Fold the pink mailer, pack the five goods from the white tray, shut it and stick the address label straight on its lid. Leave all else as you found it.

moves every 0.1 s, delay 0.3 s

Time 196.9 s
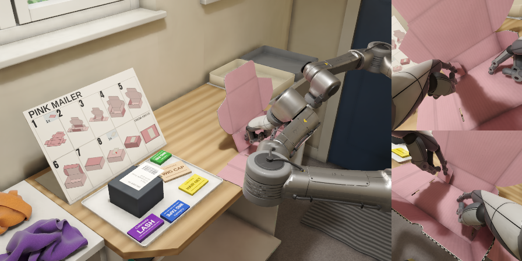C532 R590695548502593464412520544000t527586602i532624628m505543570r489541563e679639609 L558688528512599504580493441000t527415602i532381630m505457569r490460563e543642425

Ri495494503 Li499500500
Ri495493503 L499497497500500497500
Ri495492504 L496492492501501492500
Ri495491504 L495490487502502489500
Ri495490504 L495491486503502489500i501500500
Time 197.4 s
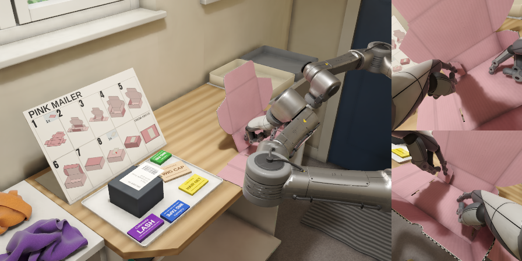C532 R590695548502593464412519544000t527586602i532624628m505543570r489541563e679639609 L558688528512599504580492441000t527415602i531381631m505457569r490460563e543642425

Ri495488505 L496493487504501490500
L496494489505501491500e501499477
Ri495487505 L495495489505501491500
Ri495487505 L492496488504501491500
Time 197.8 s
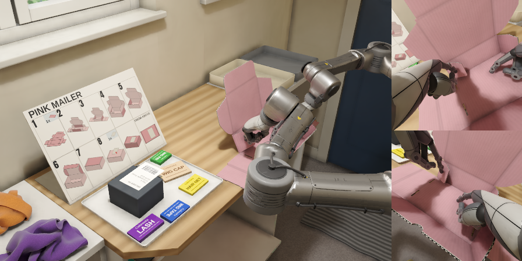C532 R590695548502593464412519544000t527586602i532623629m505543570r489541563e679639609 L557685523527596507577483439000t527415602i531381631m505457569r490460563e543642415

Ri495486505 L491497488504502490500
L491498488505502490500
L488498487506502489500
Ri494486505 L484500485507503487500
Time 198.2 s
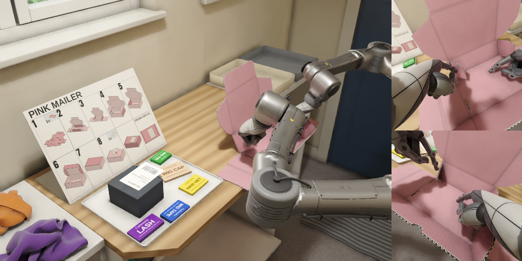C532 R589695548502593464412519545000t527586602i532622630m505543570r489541563e679639609 L555683518539591512573477436000t527415602i531381631m505457569r489460563e544642405

Ri494485505 L481503489508503487500
L482508497509501490500
L483511503509500492500
Ri495484505 L484512505509500493500
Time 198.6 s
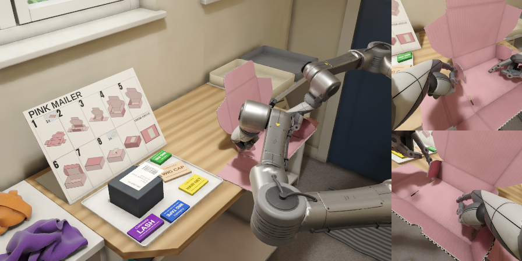C532 R589695548502593464412519545000t527586602i532622630m505543570r489541563e679639609 L550682512555581519566471431000t527415602i531381631m505457569r489460563e546646395

L482512511510500492500
Ri495483505 L478513520513499491500
L484512526512499491500
Ri495482504 L500510525508500494500
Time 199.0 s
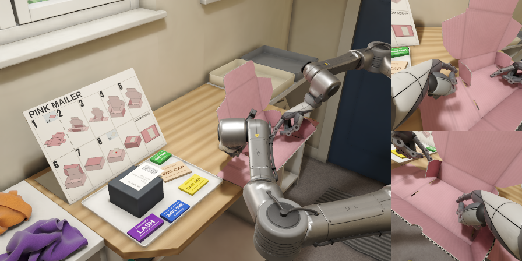C532 R589695548502593464412519545000t527586602i531622630m505543570r489541563e679639609 L543686514565570529562473426000t527415602i531381631m505457569r489460563e546654394

Ri495482504 L514504515504500498500
Ri494481504 L520499500e501498494
Ri494481505 L519496492500499500500
L513494492
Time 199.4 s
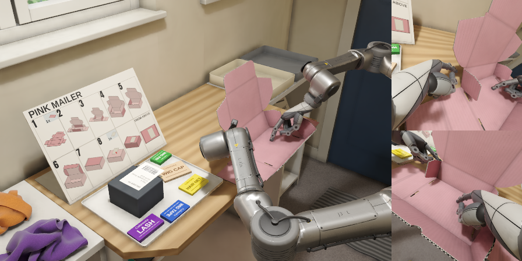C532 R589695548501593464413519545000t527586602i532621630m505543570r489541563e679639609 L539691524572558538559478422000t527415602i531381631m505457569r489460563e546663400

Ri494480505 L508495495
Ri495480505 L506497497
L500498498i500501500
L492499499
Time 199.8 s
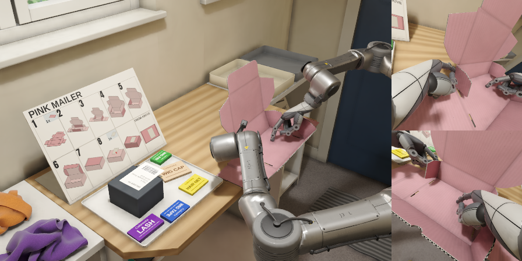C532 R589695548502593464413519545000t527586602i531618630m505543570r489541563e679639609 L545689522572558539560478423000t527415602i531380631m505457569r489460563e546660396

L485498492
L481497479498500502500
L485495471496503505500
Ri494482505 L495492474495508508500
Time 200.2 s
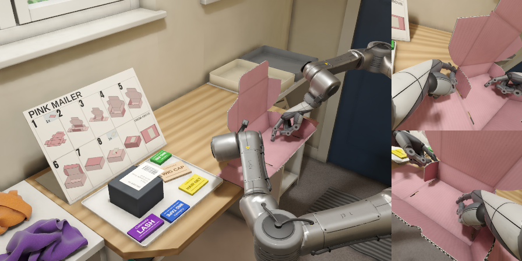C532 R589695548501593464413519545000t527586602i531617631m505543570r489541563e679639609 L544689521572558539560478423000t527415602i531382631m505457569r489460563e547660395

L502490479495512509500
Ri494483505 L505491480495514510500
L505492480495514510500
L505491480495514511500
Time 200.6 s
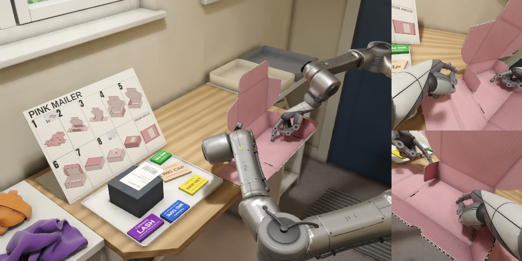C532 R589695548501593464413519545000t527586602i531617631m505543570r489541563e679639609 L539686510569566530556479420000t527415602i531381631m505457569r490460563e548656390

Ri495484504 L505490480495514511500
R504509498 L506491480494514510500
L507492482495514510500
L510493485498514510500
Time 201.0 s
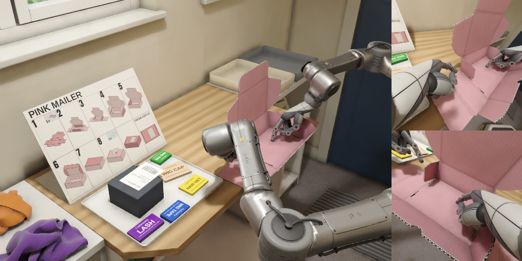C532 R589695548501593464412518545000t527586602i531618632m505543570r489541563e679639609 L541683499561579510540480411000t527415602i531381631m505457569r490460563e548651388

Ri495485504 L512494488500514510500
L513493489500515509500e501492498
L513494489501515509500
L513495490501514509500
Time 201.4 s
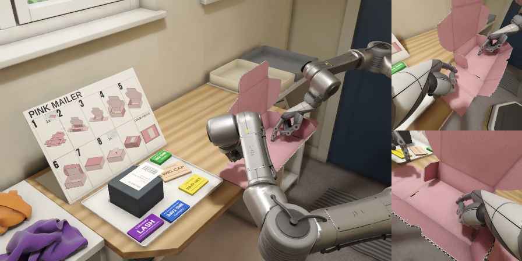C532 R589695548501593464413519545000t527586602i531617632m505543570r489541563e679638609 L544681492550586497526481405000t527415602i531381631m505457569r490460563e549647386

Ri495486503 L514496489501514509500
L514495489501515509500
L514494490501515509500
L514494490501514509500
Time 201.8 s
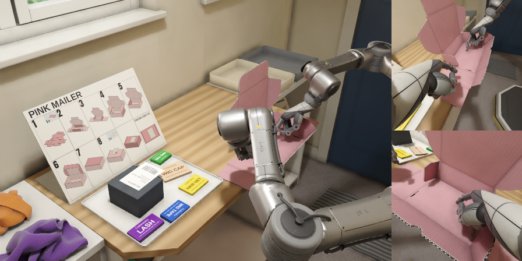C532 R589695548502593464413519545000t527586602i531618632m505543570r489541563e679638609 L548679487536593489508485401000t527415602i531381631m505457569r489460563e550644383

L515496489501514509500
L517498489502514508500
L520502488503515508500
Ri495486504 L525508485504515507500
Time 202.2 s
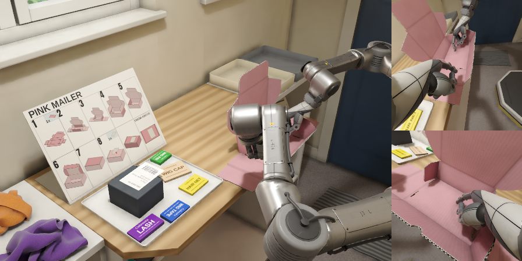C532 R589695548502593464413519545000t527586602i531618631m505543570r489541563e679638609 L553677482519597484488486402000t527415602i531381631m505457569r489460563e551642380

L523518488504512507500
L514529497504508508500
Ri495486504 L497529509504505507500
L480519520503502505500e492515516
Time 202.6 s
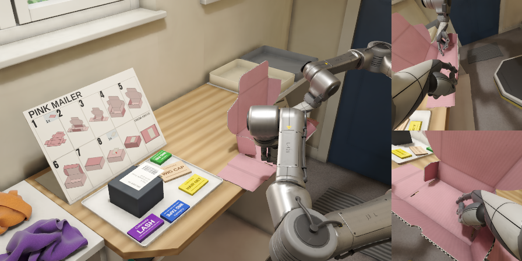C532 R589695548502593464412519545000t527586602i531618631m505543570r489541563e679638609 L562679477504599487469489406000t527415602i531381631m505457569r489460563e554643374

L473508523502500503500
Ri496486504 L477500518502500502500
L483498515503500501500
R504508498i496487504 L486498516503500501500
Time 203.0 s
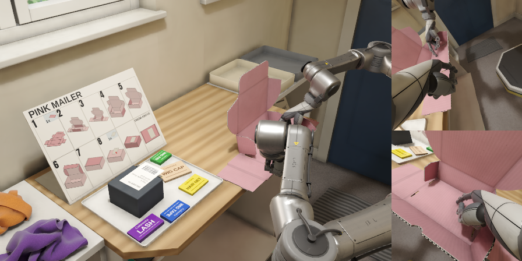C532 R589695548502593464413519545000t527586602i531618631m505543570r489541563e679639609 L558690482494599492464490407000t527415602i532382631m505457569r489460563e552649379

L489498518502499500500i499500500
L493496519500499499500
R503509498 L498493519497500498500i498499500
L503491519494500498500
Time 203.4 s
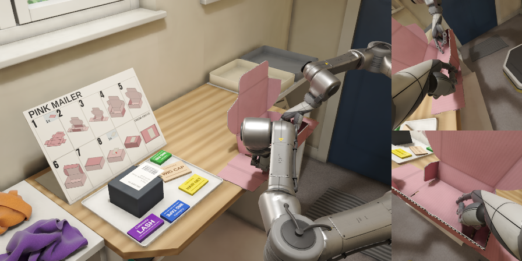C532 R589695548502593464413519545000t527586602i531618631m505543570r489541563e679639609 L550689490493600495464493407000t527415602i532382631m505457569r490460563e549651385

L507488519490500498500
Ri495487504 L510486519486500500500i500497500
L510487518484500501500i500497499
L509490514486501502500i500497499
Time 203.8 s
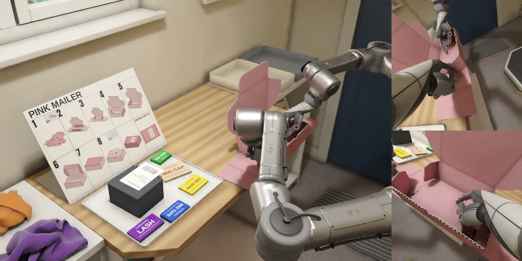C532 R589695548502593464413519545000t527586602i531618631m505543570r489541563e679639609 L550687496496599488464488408000t527415602i530383632m505457569r489460563e545650397

Ri495488504 L509492510488501502500i500497499
L509493509489501502500
L510494510489501502500i501499499
Ri496489503 L513495511489501501500i501501500
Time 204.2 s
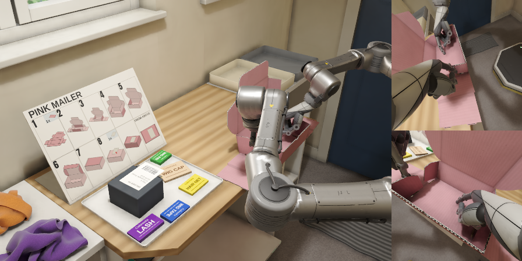C532 R589695548502593464413519545000t527586602i531618632m505543570r489541563e679639609 L553682502495595468463468413000t527415602i530381631m505457569r490460563e543644414

L516497509491501500500i501500499
Ri496490503 L516500506i501497498
R503508498i495489503 L515502502i501497498
L513503500500500500500
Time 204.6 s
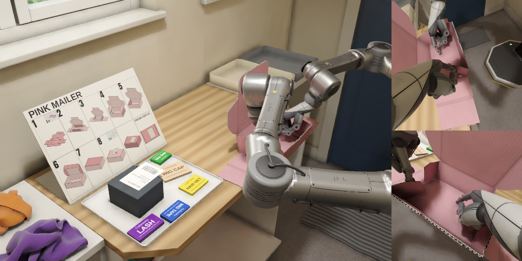C532 R589695548502593464413519545000t527586602i531618632m505543570r489541563e679639609 L558679506493588453462454420000t527415602i531382632m505457569r489460563e543640427

L511504499
L509504499i501499500
Ri495489503 L505502499
L503501500
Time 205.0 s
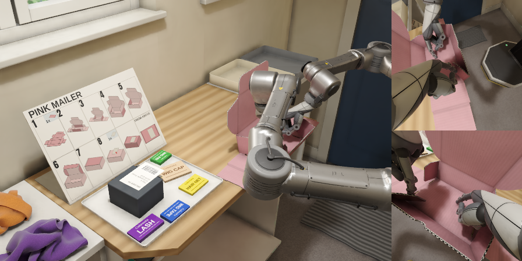C532 R589695548502593464413519545000t527586602i531618631m505543570r489541563e679639609 L564680507493587451462452421000t527415602i531381630m505457569r490460563e544640429

L501500500
hold
hold
Li501500500
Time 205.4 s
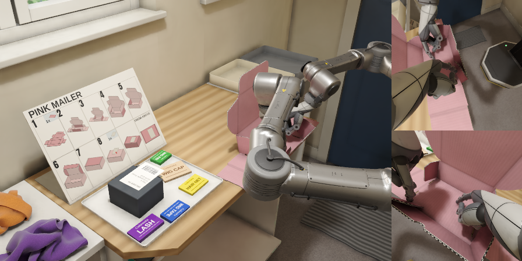C532 R589695548502593464413519545000t527586602i531618631m505543570r489541563e679639609 L566681507493587451462452421000t527415602i531381631m505457569r489460563e543641429

L496498500
L488495501
L482493500501499500500i500501501
L481494496502499500500
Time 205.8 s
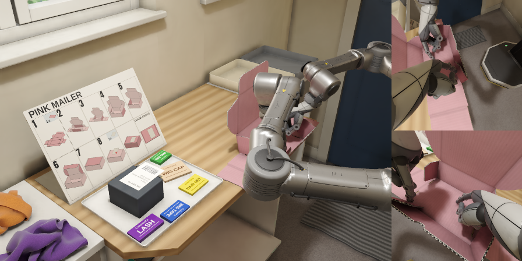C532 R589695548502593464413519544000t527586602i531619631m505543570r489541563e679639609 L566681507493587451462452421000t527415602i531380631m505457569r490460563e543641428

L482498489507499500500
L483503482513499500500e498507459
L484507477518499499500
Ri494489503 L487508475519499499500
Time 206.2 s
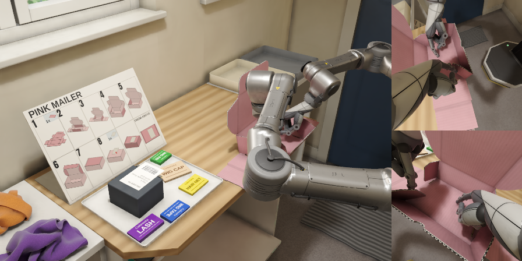C532 R589695548502593464412519544000t527586602i531618631m505543570r489541563e679639609 L558679506494588453463454419000t527415602i531381631m505457569r490460563e543641424

L497509474517501499500
L512510473513506500500
L525509475509510499500
Ri495489504 L533505480506510498500
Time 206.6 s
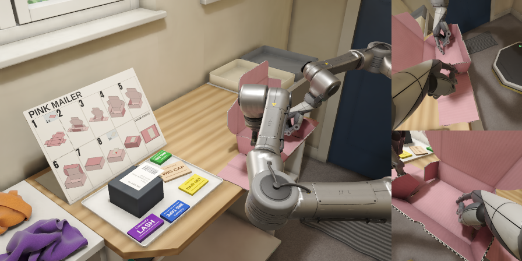C532 R589695548502593464413519545000t527586602i531619631m505543570r489541563e680639609 L552682498495597477464477410000t527415602i531381632m505457569r489460563e545646400

L531502492503508498500
R503509499 L525500506501505498500
L512499516500503499500
L497499518
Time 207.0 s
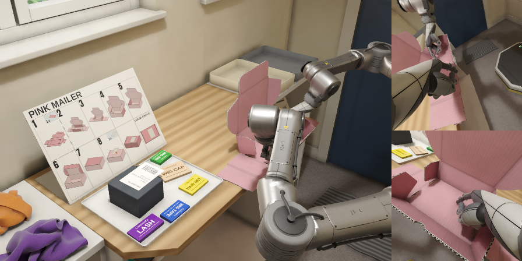C532 R589695548502593464413519544000t527586602i531619631m505543570r489541563e679639609 L563685489493599491452489413000t527415602i532381632m505457569r489460563e548649388

L488498514
Ri496489503 L487498510
L492499502i499500499
R503508498 L499500490
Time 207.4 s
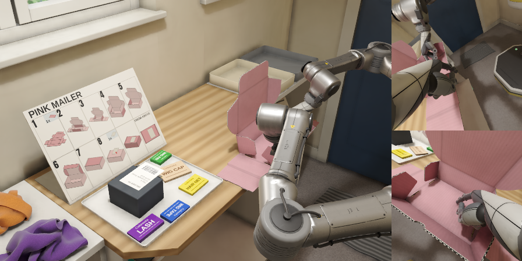C532 R589695548502593464412519544000t527586602i531619631m505543570r489541563e679639609 L565685495494599491449490415000t527415602i532381631m505457569r489460563e546650395

L503500486
hold
hold
hold
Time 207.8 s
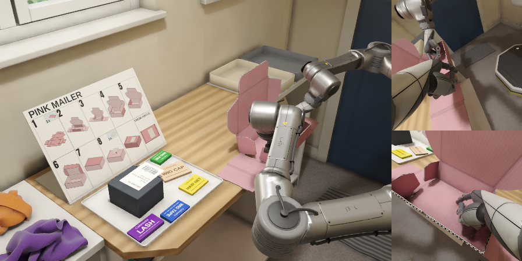C532 R589695548502593464413519545000t527586602i531618631m505543570r489541563e679639609 L563685494494599491449490415000t527415602i531382631m505457569r490460563e546650392

hold
hold
L501499499
hold
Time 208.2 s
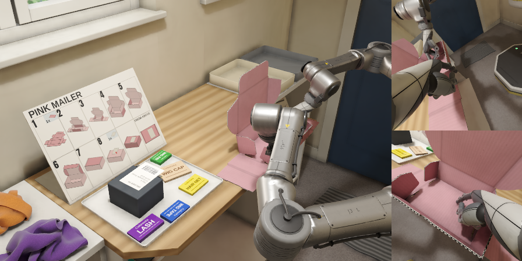C532 R589695548502593464413519545000t527586602i531619631m505543570r489541563e679639609 L564685493494599491449490415000t527415602i531381631m505457569r490460563e547650392

L501499500
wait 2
L491501492504504503500
Ri496488504 L483503483509509506500
L479504478511511507500
L478503479511511507500
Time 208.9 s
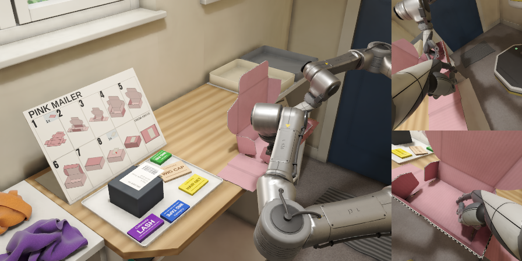C532 R589695548502593464413519545000t527586602i531619631m505543570r489541563e679639609 L563685492493599492448490415000t527415602i531381631m505457569r489460563e547650390

L479504480511511507500e514499469
R503509499 L480505480511510507500
L483508481513506507500
L488511483514503506500
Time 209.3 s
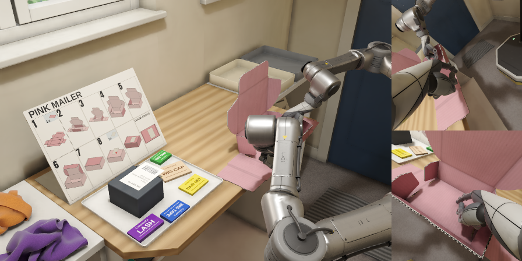C532 R589695548502593464413519545000t527586602i531619631m505543570r489541563e679638609 L553686483482598513434498425000t527415602i531381631m505457569r489460563e553651375

L492512487515500506500
L494513490515498506500
L496513491516497506500
Ri495489503 L496513491516497506500
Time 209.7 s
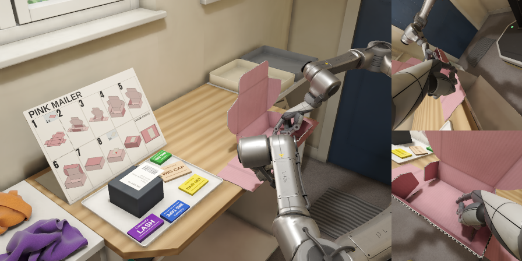C532 R589695548502593464413519545000t527586602i531619631m505543570r489541563e679638609 L547690477475592531430505429000t527415602i531381631m505457569r489460563e562651361

L496513490516497506500
L496513491516497505500e518503480
L496513491516497505500
L496514491516496505500
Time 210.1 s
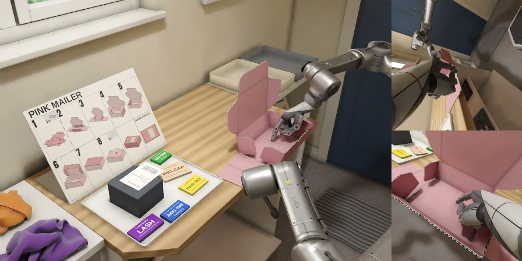C532 R589695548502593464413519545000t527586602i531619631m505543570r489541563e679638609 L544695474465579550432516428000t527415602i531381631m505457569r489460563e572651349

Ri495488503 L496514493516496505500
R503508498 L496516496516496504500
L496517499516496503500
L497518501516496502500
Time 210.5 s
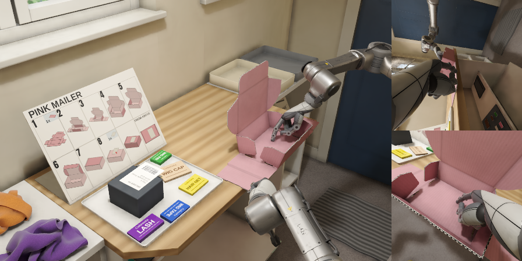C532 R589695548502593464413519545000t527586602i531619631m505543570r489541563e680639609 L542700470457562565434528430000t527415602i531381631m505457569r490460563e580660342

Ri495487504 L497516501514496502500
L498513501511497502500
L499510502508498501500
Ri496487504 L501507502505498500500
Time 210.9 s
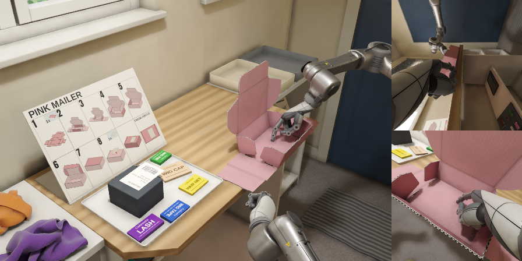C532 R589695548502593464413519545000t527586602i531619631m505543570r489541563e679639609 L540707470451544575437541434000t527415602i531381631m505457569r489460563e592690342

L501503501503499500500
hold
hold
hold
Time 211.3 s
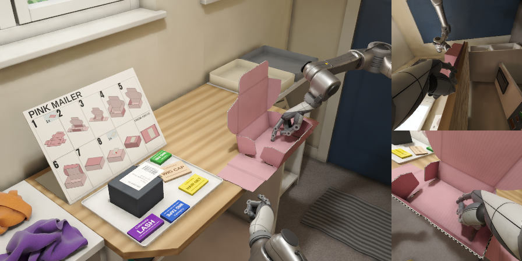C532 R589695548502593464413519545000t527586602i531619631m505543570r489541563e679639609 L539710471447535578438547437000t527415602i531381631m505457569r490460563e599702345

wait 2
Ri496487505 L500499501
hold
R503509499 L501499501
hold
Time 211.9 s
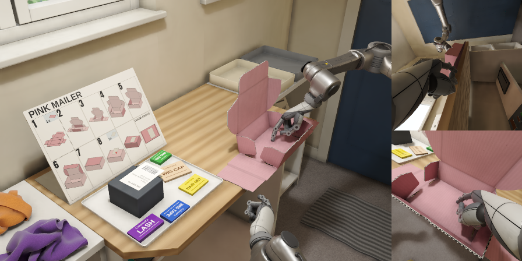C532 R589695548502593464413519545000t527586602i531619631m505543570r489541563e679639609 L539710471448534578438548438000t527415602i531381631m505457569r489460563e599702346

hold
Ri496487503 L493501505e493499506
L486502510
Ri496488503 L485500511
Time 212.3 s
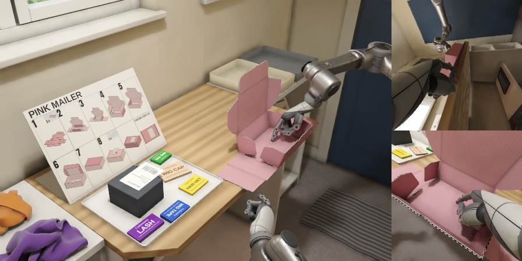C532 R589695548502593464413519545000t527586602i531618632m505543570r489541563e679639609 L539710471448534578438548438000t527415602i531381631m505457569r489460563e599702346

L488495509
R504508498 L493482505499500502500
Ri496489503 L498471503498500503500e482471494
L501464503496501505500
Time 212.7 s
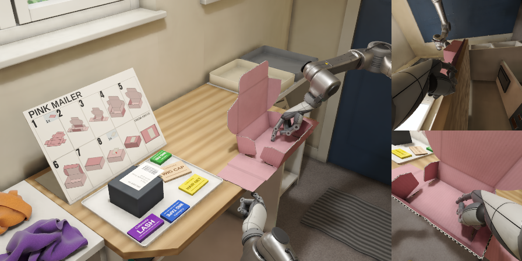C532 R589695548502593464413519545000t527586602i531618631m505543570r489541563e679639609 L533710475448534578438548438000t527415602i531381631m505457569r490460563e593703350

L501461505494501507500i500501501
Ri496489503 L502458510491502507500
L504457515488502506500e464412502
R503509499 L506463516488502503500i499499500
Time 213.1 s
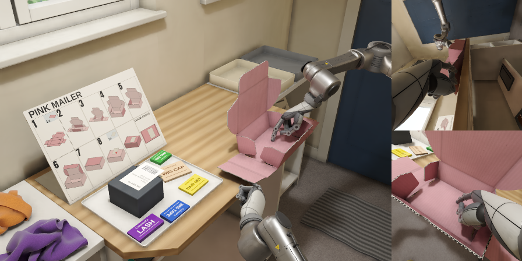C532 R589695548502593464413519545000t527586602i531618631m505543570r489541563e679638609 L533696477446535577434539436000t527415602i531382631m505457569r489460563e585686347

L507472514489502500500
L507477513490502499500e485451514
L508478514490502499500i500498499
L513474520487503498500
